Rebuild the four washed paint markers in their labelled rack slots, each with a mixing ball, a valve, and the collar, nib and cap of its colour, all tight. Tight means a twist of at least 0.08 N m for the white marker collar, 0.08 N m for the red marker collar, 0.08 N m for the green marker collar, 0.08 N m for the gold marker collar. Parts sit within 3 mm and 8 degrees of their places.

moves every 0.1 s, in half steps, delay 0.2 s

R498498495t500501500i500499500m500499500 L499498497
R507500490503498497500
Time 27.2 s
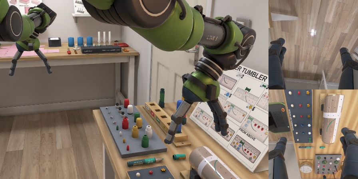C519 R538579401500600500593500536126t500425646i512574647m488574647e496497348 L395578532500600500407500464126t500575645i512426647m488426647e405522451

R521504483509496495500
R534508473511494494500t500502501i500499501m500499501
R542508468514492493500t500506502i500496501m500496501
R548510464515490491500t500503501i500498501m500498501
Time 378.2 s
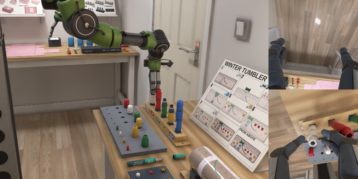C519 R524603554500600500521500402038t500472646i512527647m488527647e454525495 L384568720500600500406500465126t500575645i512426647m488426647e393511639

R499498497500402500500
R499496497499402502500
R499496497499402502500
R498498499499402502500
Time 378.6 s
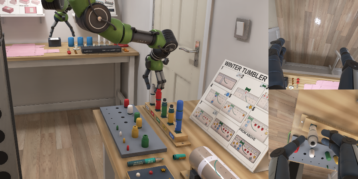C519 R524603554501600500572500431038t500472646i512527647m488527647e464521500 L384568720500600500406500465126t500575645i512426647m488426647e393511639

R498498499500402500500
R498498499500402500500
R499498497500402500500
R496498498499400502500
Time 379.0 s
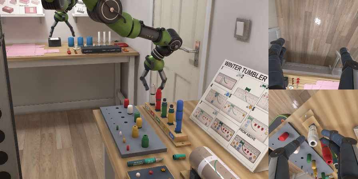C519 R524603554500600500598500483038t500472646i512527647m488527647e473514507 L384568720500600500406500465126t500575645i512426647m488426647e393511639

R496496498499400502500
R496496498499402502500
R497496497498402499500
R497498497498402499500
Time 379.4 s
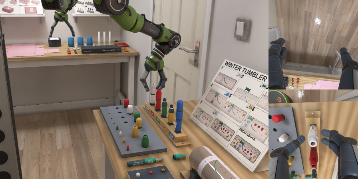C519 R525603555500600500591500541038t500472646i512527647m488527647e478507515 L384568720500600500406500465126t500575645i512426647m488426647e393511639

R495498496500402500500
R497496497500402500500
R497496497500402500500
R497498497500402500500
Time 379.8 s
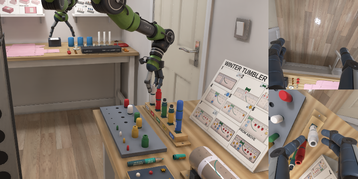C519 R525603555500600500553500585038t500472646i512527647m488527647e476506519 L384568720500600500406500465126t500575645i512426647m488426647e393511639

R497500497500402500500
R497500497499402497500
R497498497499402497500
R496498498501402498500
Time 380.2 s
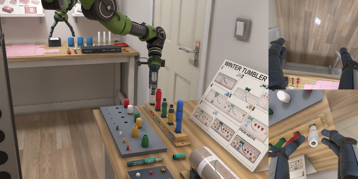C519 R525603555499600500497500600038t500472646i512527647m488527647e468513517 L384568720500600500406500465126t500575645i512426647m488426647e393511639

R497498497501402498500
R497500497501402498500
R499500497501402498500
R500498496500402500500
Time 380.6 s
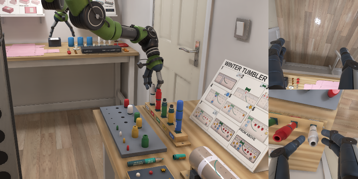C519 R524603555500600500441500581038t500472646i512527647m488527647e458520510 L384568720500600500406500465126t500575645i512426647m488426647e393511639

R500498496500402500500
R500498496501402498500
R499500497501400498500
R499498497501400498500
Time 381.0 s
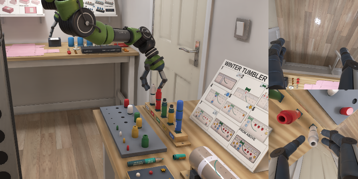C519 R524603555499600500406499534038t500472646i512527647m488527647e450525502 L384568720500600500406500465126t500575645i512426647m488426647e393511639

R499498497503404499500
R499498497503418499500
R502498496503438499500t500503500i500496500m500497500
R503498497501462498500t500505499i500497499m500497499
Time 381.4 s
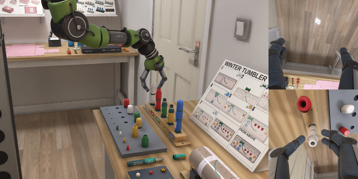C519 R524603555499600500403499476038t500472646i512527647m488527647e445528495 L384568720500600500406500465126t500575645i512426647m488426647e393511639

Rt500503500i500497500m500497500
Rt500505498i500497499m500496499
Rt500509497i500493498m500492498
Rt500499500i500500501m500500501
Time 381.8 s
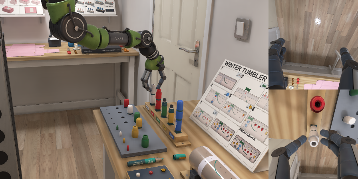C519 R524603555500600500410500455031t500475645i512524646m488524646e444528493 L384568720500600500406500465126t500575645i512426647m488426647e393511639

R499498497i500501501m500502501
Rt500495502
hold
R500498500t500507501i500495500m500495500
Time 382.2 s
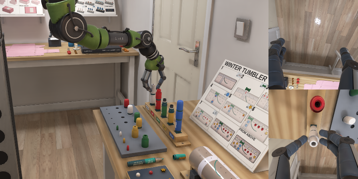C519 R524603555500600500410500455029t500476645i512522646m488523647e444528493 L384568720500600500406500465126t500575645i512426647m488426647e393511639

R500498504t500504500
R500498504t500505500
Rt500505500i500495500m500495500
Rt500503499i500498499m500498499
Rt500509497i500493498m500494498
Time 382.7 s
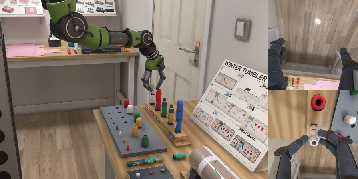C519 R525602555500600500410500455021t500480645i512519647m488519647e444528493 L384568720500600500406500465126t500575645i512426647m488426647e393511639

Rt500513494i500489496m500490496
Rt500514494i500489496m500489496
Rt500514494i500488495m500489496
Rt500513495i500488496
